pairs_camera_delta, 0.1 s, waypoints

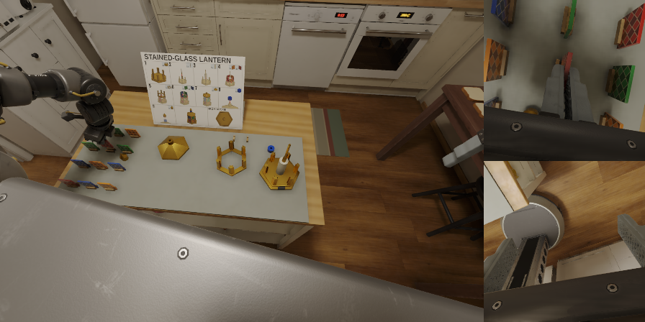R 456 11 364, 0 51 86, 97 22 -13, 110. L -557 -83 782, -46 40 79, 13 -85 51, 4. Base. Head 15 59. Camera 716, 0 -51 -86

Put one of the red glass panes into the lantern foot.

R: position x=+0 y=+1 z=+0 rotation rx=+0.1 ry=+0.0 rz=+0.0 | L: position x=+24 y=-16 z=-38 rotation rx=+0.0 ry=+3.8 rz=+6.4 grip=-4 | base forward=+0 left=+0 turn_left=+0.0 | head pan=-0.1 tilt=+0.0
